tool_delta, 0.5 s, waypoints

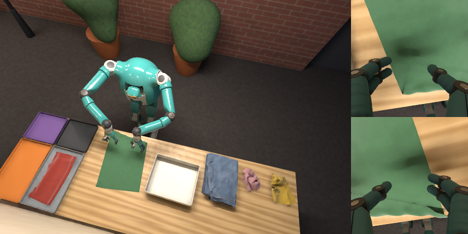R -469 1593 622, -2 98 -22, -92 7 40, 66, tips 0 -42 145, 12 41 146, -12 40 146. L -241 1593 564, -7 97 -22, -89 4 46, 65, tips 0 42 145, 12 -40 147, -12 -40 147. Base. Camera 2483, 5 87 48, 100 -5 0

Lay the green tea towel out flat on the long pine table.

R512490557495484481501t500500500i500500500m500500500 L506497556499483475501t500500500i500500500m500500500 B500500500
